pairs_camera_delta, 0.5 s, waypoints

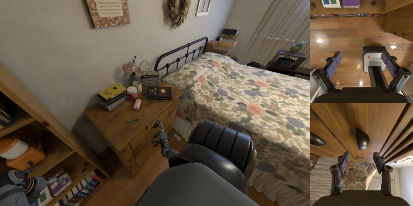R 51 220 924, -14 -54 83, -2 -84 -54, 69. L -504 439 507, 0 73 68, 66 -51 55, 106. Head -49 43. Camera 855, 0 -73 -68

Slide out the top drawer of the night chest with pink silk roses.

R: position x=-10 y=-18 z=+20 rotation rx=+0.3 ry=-0.2 rz=-0.7 | L: position x=+0 y=+0 z=+0
